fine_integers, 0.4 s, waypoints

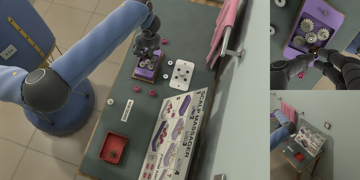R 641 291 95, -15 8 -99, -81 -58 7, 1, tips 0 -13 176, 15 15 179, -15 8 177. Camera 942 -239 1114, -23 30 -93, 87 48 -5
64093,29108,9509,-27764,14337,2699,119,0,-1259,17639,1517,1458,17870,-1517,761,17697

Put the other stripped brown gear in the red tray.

64035,29147,10430,-27767,14341,2701,0,0,-887,17534,1517,852,17667,-1517,747,17700
